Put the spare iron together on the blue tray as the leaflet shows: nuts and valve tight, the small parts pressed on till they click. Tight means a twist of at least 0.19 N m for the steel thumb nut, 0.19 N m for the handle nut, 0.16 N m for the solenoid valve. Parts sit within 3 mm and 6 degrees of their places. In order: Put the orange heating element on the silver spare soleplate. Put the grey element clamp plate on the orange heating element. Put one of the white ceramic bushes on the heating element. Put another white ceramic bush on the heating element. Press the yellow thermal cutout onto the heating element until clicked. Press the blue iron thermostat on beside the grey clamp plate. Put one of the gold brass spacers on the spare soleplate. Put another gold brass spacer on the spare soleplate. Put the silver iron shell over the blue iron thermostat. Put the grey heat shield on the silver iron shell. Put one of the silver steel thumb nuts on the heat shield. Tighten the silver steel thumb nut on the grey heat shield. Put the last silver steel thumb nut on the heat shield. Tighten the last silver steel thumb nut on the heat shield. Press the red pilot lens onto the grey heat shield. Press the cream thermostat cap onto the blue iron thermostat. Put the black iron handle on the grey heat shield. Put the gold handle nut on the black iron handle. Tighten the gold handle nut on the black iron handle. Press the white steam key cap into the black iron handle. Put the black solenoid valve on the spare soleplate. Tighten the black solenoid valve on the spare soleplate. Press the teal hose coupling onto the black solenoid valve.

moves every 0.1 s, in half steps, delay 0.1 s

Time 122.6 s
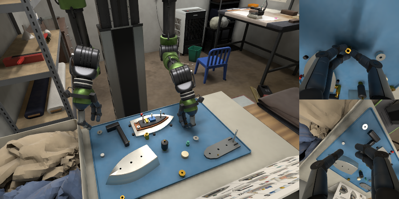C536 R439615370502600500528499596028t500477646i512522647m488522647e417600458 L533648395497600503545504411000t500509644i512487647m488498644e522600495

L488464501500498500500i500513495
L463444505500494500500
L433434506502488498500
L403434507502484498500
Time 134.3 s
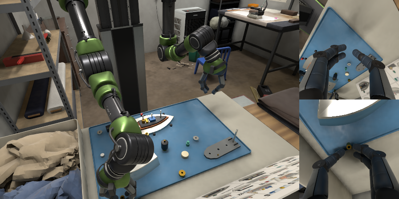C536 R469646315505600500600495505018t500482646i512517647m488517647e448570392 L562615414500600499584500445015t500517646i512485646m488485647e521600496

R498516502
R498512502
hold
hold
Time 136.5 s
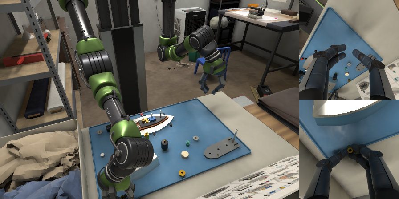C536 R469648314505600500600495506001t500491645i512513648m488505645e448570391 L562615414500600499584500445015t500517646i512485646m488485647e521600496

R506436517500488500500t500507497i500488495
R513428533500474500500t500505498i500489495
R523436558500462500500t500506498i500488495
R529454579500456500500t500507497i500487494m500499499
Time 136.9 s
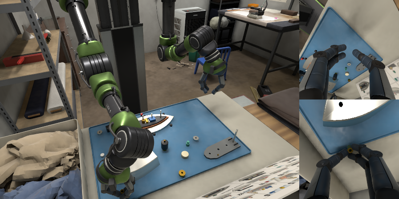C536 R471637319505600500598495518000t500491645i512513647m488502644e447577399 L562615414500600499584500445015t500517646i512485646m488485647e521600496

R537474596502454500500t500509496m500498499
R543484602502454500500
R546492607502454500500i500487495
R544492607502454500500t500508497
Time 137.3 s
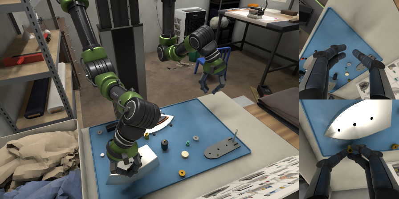C536 R478633336505600502589495545000t500491645i512513647m488502644e445587414 L562615414500600499584500445015t500517646i512485646m488485647e521600496

R544492609502454500500
R544490609502454500500
R542492606502454500500
R541492604502454500500
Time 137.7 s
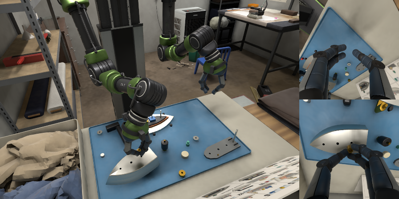C536 R486631355503600504574495568000t500491645i512513647m488502644e442594428 L562615414500600499584500445015t500517646i512485646m488485647e521600496

R537492604502454500500
R535490604502454500500
R535488604502454500500
R537488602502454500500
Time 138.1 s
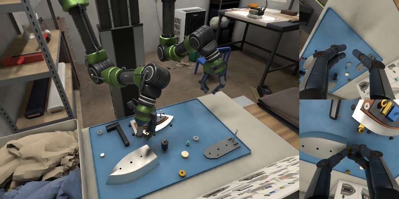C536 R493630373501600505552495585000t500491645i512513647m488502644e437597438 L562615414500600499584500445015t500517646i512485646m488485647e521600496

R539490602502454500500i500486494
R543490604502454500500
R543490604502454500500
R541490602502456500500
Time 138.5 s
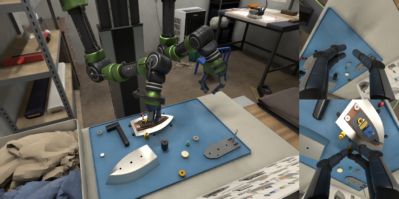C536 R499628389500600506529495595000t500491645i512513647m488502644e434599445 L562615414500600499584500445015t500517646i512485646m488485647e521600496

R534492592504460500500
R529496577502468500500
R519502554502480500500
R509508533
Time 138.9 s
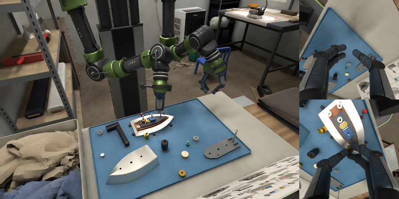C536 R505627404497600506507494600000t500491645i512513647m488502644e432599449 L562615414500600499584500445015t500517646i512485646m488485647e521600496

R503506514502496498500
R499504506
hold
hold
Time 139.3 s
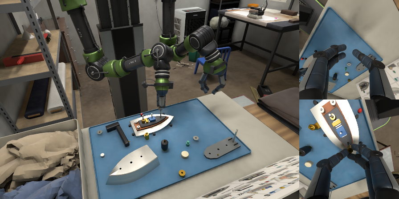C536 R506629407498600507504493600000t500491645i512513647m488502644e431599449 L562615414500600499584500445015t500517646i512485646m488485647e521600496

hold
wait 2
R500502496502500498500
R503506494504500496500
R503506494
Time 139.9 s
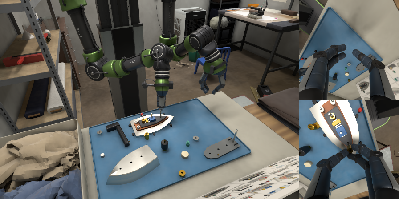C536 R506629406499600508504492600000t500491645i512513647m488502644e432599449 L562615414500600499584500445015t500517646i512485646m488485647e521600496

hold
hold
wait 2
Rt500507498i500485494
hold
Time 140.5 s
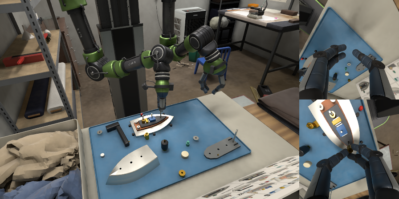C536 R506630406499600509504491600000t500491645i512513647m488502644e432599449 L562615414500600499584500445015t500517646i512485646m488485647e521600496

hold
hold
R498502502502500500500
R500504502504500500500
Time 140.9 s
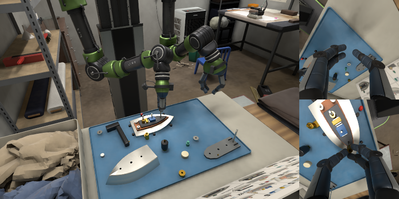C536 R506630406499600509504491600000t500490646i512512647m488501644e432599449 L562615414500600499584500445015t500517646i512485646m488485647e521600496

R500504502
R498504502
R498504502
R498506502
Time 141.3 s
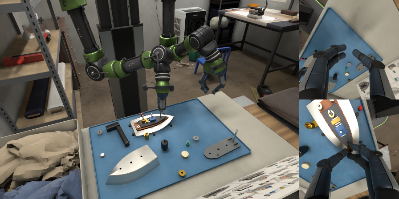C536 R507631406499599511504489599000t500490646i512512647m488501644e432599449 L562615414500600499584500445015t500517646i512485646m488485647e521600496

hold
hold
hold
R498500500
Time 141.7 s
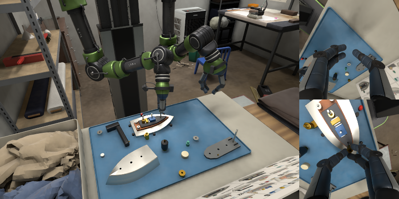C536 R507631406499599511504489599000t500490646i512512647m488501644e432599449 L562615414500600499584500445015t500517646i512485646m488485647e521600496

R498504500
R498508500
R498510502
R498512502
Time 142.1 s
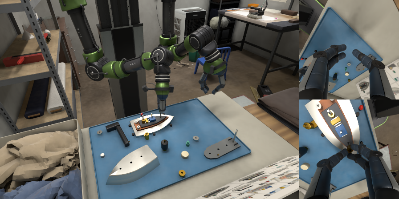C536 R507633406499599511504489599000t500490646i512512647m488501644e431599449 L562615414500600499584500445015t500517646i512485646m488485647e521600496

R498512502
R500512502
R500508500
hold
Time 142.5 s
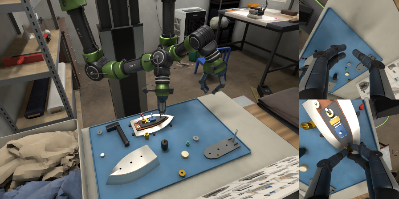C536 R507635406499599511504489599000t500490646i512512647m488501644e431599449 L562615414500600499584500445015t500517646i512485646m488485647e521600496

hold
hold
R500510502
R500520502
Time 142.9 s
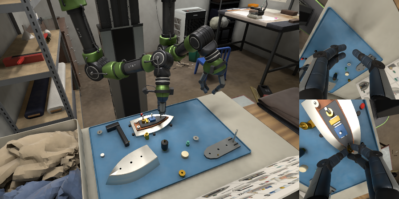C536 R507635406499599511504489599000t500490646i512512647m488501644e431599449 L562615414500600499584500445015t500517646i512485646m488485647e521600496

R498526502
R498524500
R500522500
R500518500
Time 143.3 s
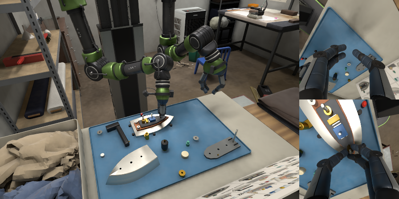C536 R507639406499599511504489599000t500491646i512513647m488501644e430599449 L562615414500600499584500445015t500517646i512485646m488485647e521600496

R500514500
R500510500500500498500
R500506500
hold
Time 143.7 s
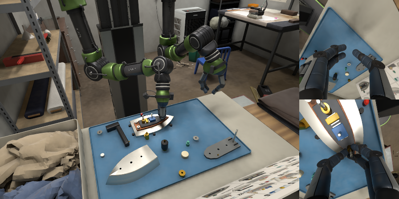C536 R507642406500599511504489599000t500491645i512513647m488501644e430599450 L562615414500600499584500445015t500517646i512485646m488485647e521600496

hold
R500500502
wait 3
Rt500506497i500488495 Lt500502500i500497501m500497500
Rt500502499i500495498 Lt500510500i500489501m500489500
Rt500499500i500501500m500501500 Lt500519500i500481500m500481500
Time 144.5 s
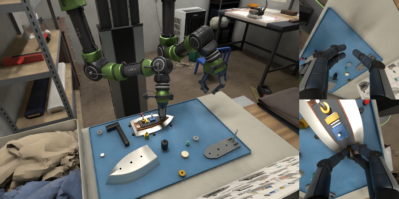C536 R507642406500599511504489599000t500490645i512513647m488501644e429600450 L562615414500600499584500445026t500522646i512479647m488479647e521600496

Rt500498500i500502500m500502500 Lt500525500i500475500m500475500
Rt500497500i500503500m500504500 Lt500527500i500473500m500473500
Rt500496500i500503499m500505500 Lt500522500i500477500m500477500
R498498502t500495500i500504499m500509501 Lt500514499
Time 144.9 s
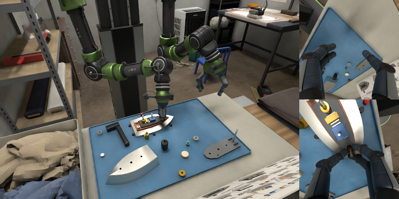C536 R507642406500599511504489599007t500487645i512517647m488505644e429600450 L562615414500600499584500445085t500552646i512450647m488450647e521600496

Ri500501499m500509502 Lt500506499
R498496500i500499500m500508503
R496478500i500498500m500505502
R490452497500502500500i500498500m500503501 L496498500
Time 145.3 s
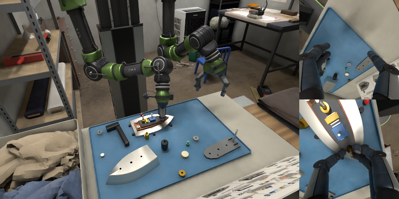C536 R507640406500599511504489599014t500484645i512517647m488514646e430600450 L562615414500600499584500445092t500555645i512446647m488446647e521600496

R471424487498510500500 L481504488500502500500
R448408477498520502500 L459510470500504500500
R419418464496528502500 L432516450500508500500
R396440452496532502500 L414518434500512500500
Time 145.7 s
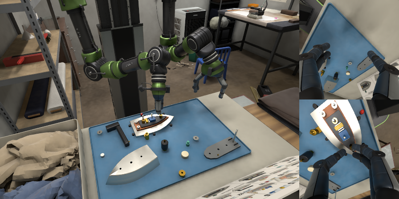C536 R500627402501600509513491599015t500484645i512516647m488515646e429600449 L557616409500600499582500443092t500555645i512446647m488446647e521600494

R381462445496532502500 L401522423500514500500
R375474442496532504500 L395524416500514500500
R375476444496532504500 L396524412498514500500
R376474446496532504500 L398524412498516502500
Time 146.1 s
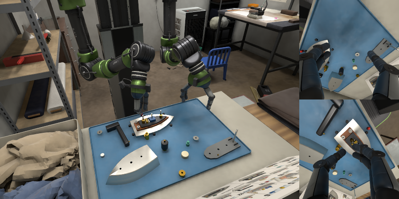C536 R476621391502600507534493594015t500484645i512516647m488515646e421600452 L537621393500600500577500436092t500555645i512446647m488446647e522600486

R379470445496532502500 L397524416498516502500
R379468443496530504500 L397524422500514502500
R379470441496530504500 L397524422500514502500
R377472440496532504500 L397524418498514502500
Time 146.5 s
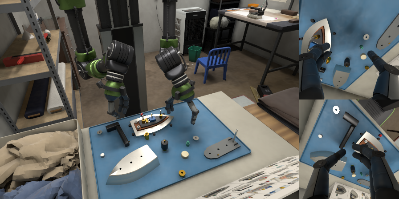C536 R455615381502600504551495586015t500484645i512516647m488515646e418600454 L519626378500600500570500429092t500555645i512446647m488446647e519598474

R375472440496532504500 L399524416498514502500
R375470442496532504500 L399524416498514500500
R378470447494530503500 L399526416498516500500
R386474451494528503500 L397526416498516502500
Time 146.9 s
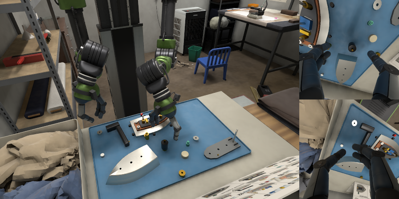C536 R436611372502600502565497576015t500484645i512516647m488515646e419600452 L503630365500600500565500424092t500555645i512446647m488446647e513594460

R407478461496522504500 L395524416500514502500
R434484472498516504500 L393522418500514502500
R463490483498510502500 L404522427498512502500
R485494493 L421522442498512502500
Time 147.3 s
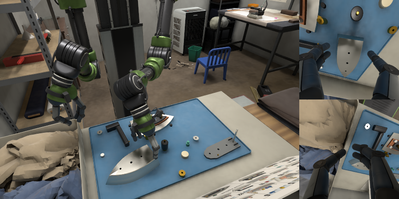C536 R423608366502600500573499568015t500484645i512516647m488515646e420600448 L483635349500600500557500418093t500555645i512446647m488446647e504586446

L447518463
L470514481
L486508495
hold
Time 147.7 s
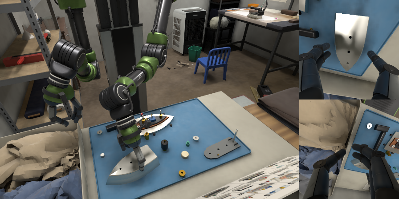C536 R423608365501600500574499568015t500484645i512516647m488515646e420600447 L477637345499600500555500417093t500555645i512446647m488446647e500581441

L500500502
hold
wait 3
L504498502
R504498504
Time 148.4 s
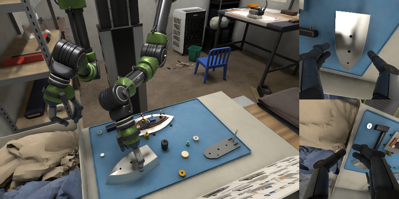C536 R423608365501600500574499568015t500484645i512516647m488515646e420600447 L477638345499600500555500417093t500555645i512446647m488446647e500582441

L504498502
hold
hold
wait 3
L502510502
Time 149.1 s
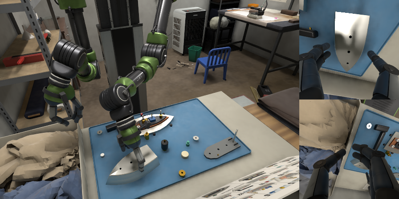C536 R423608366501600500574499568015t500484645i512516647m488515646e420600447 L477638345499600500555500417093t500555645i512446647m488446647e500582441

L504520504
L504528504
L502528504
L500522502
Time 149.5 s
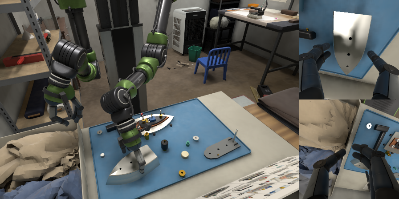C536 R423608366501600500574499568015t500484645i512516647m488515646e420600447 L477642345499600500555500417093t500555645i512446647m488446647e500582441

L500514502
hold
hold
hold
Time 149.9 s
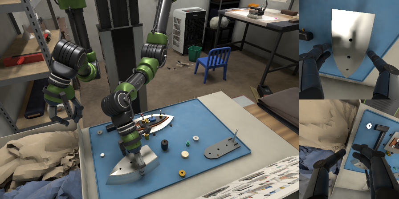C536 R423608366501600500574499568015t500484645i512516647m488515646e420600447 L477644345499600500555500417093t500555645i512446647m488446647e500582441

hold
Lt500491500i500507500m500507500
Lt500488500i500511500m500511500
Lt500488500i500511500m500511500
Lt500501500i500499500m500511500
Lt500491500i500506500m500505500
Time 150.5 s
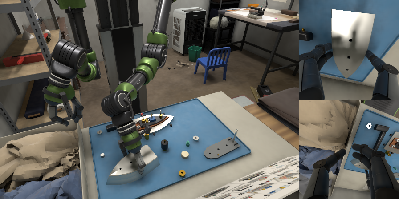C536 R423608366501600500574499568015t500484645i512516647m488515646e420600447 L477644345499600500555500417078t500548645i512452647m488454647e500582441

Lt500480498i500514499m500512499
Lt500470495i500521498m500518498
Lt500472496
Lt500471496i500523498m500521498
Lt500472496
L500490502
L502476502
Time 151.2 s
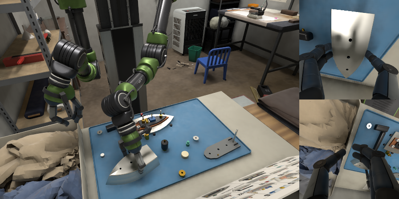C536 R423608366501600500574499568015t500484645i512516647m488515646e420600447 L477644345499600500555500417076t500546645i512452647m488454647e500582441

L502460502498490500500
L504452502498472500500
L508452505500450500500
L514456505500434500500
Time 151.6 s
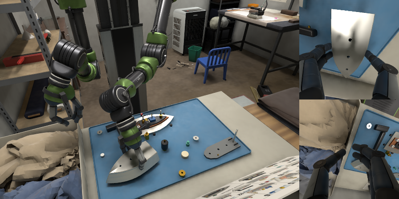C536 R423608366501600500574499568015t500484645i512516647m488515646e420600447 L478636345499600499570500429076t500546645i512452647m488454647e500581440

L519468510500426500500
L524484518500422500500
L528502523502422502500
L530518523502422502500
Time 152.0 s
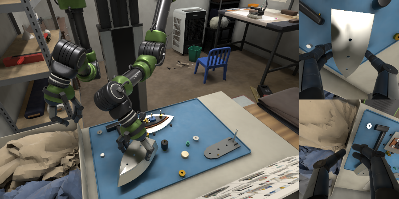C536 R423608366501600500574499568015t500484645i512516647m488515646e420600447 L483634348499600499595501468076t500546645i512452647m488454647e498577436

L526526519502430500500
L521530512500442500500
L513528509500460500500
R500498502 L508522505
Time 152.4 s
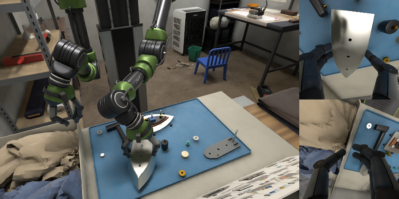C536 R423608366501600500574499568015t500484645i512516647m488515646e420600447 L486640350499600498600501501076t500546645i512452647m488454647e499574432

L504514504
hold
hold
hold
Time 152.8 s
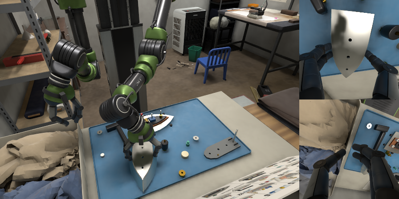C536 R423608365501600500574499568015t500484645i512516647m488515646e420600447 L486641350499600499600501502076t500546645i512452647m488454647e499574431

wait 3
L504502504
L506506505500498502500
L505508507
L504506504
L504504504
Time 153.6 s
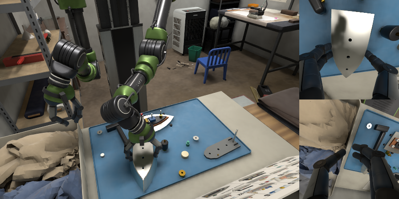C536 R423608366501600500574499568015t500484645i512516647m488515646e420600447 L487643351498600499600502503076t500546645i512452647m488454647e499574431

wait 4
L500498502
hold
L500498502
hold
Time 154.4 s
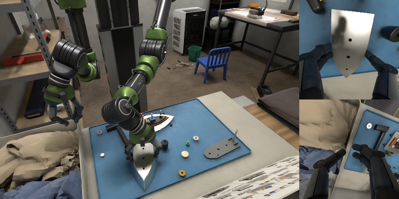C536 R423608366501600500574499568015t500484645i512516647m488515646e420600447 L487644351498600499600502503076t500546645i512452647m488454647e499574431

hold
L502498502t500486499i500512500m500511500
Lt500499500i500500501m500500501
Lt500501500i500499500m500499500
Lt500503500i500498500m500498500
Lt500504500i500497500m500497500
Lt500509500i500493500m500493500
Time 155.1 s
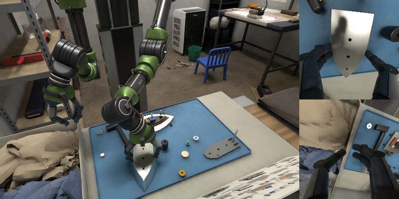C536 R423608366501600500574499568015t500484645i512516647m488515646e420600447 L487643351498600499600502503082t500549645i512449647m488451647e499574431

Lt500507500m500494499
Li500498499m500497499
hold
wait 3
R502494502 L500494504
